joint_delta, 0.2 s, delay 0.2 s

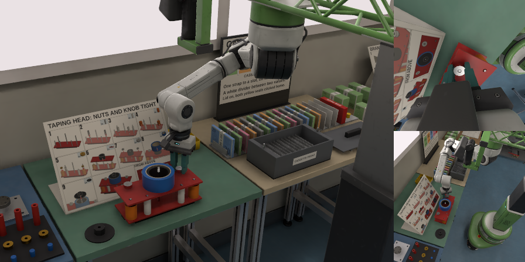R joints 33 77 -121 122 -118 73 -30, 579 136 100, 0 0 -100, -79 -61 0, 26. Torso joints 563. Base. Camera -572 830 931, 74 -49 -46, -54 -84 4

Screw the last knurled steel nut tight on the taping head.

R574396560506453613955474 B500500500
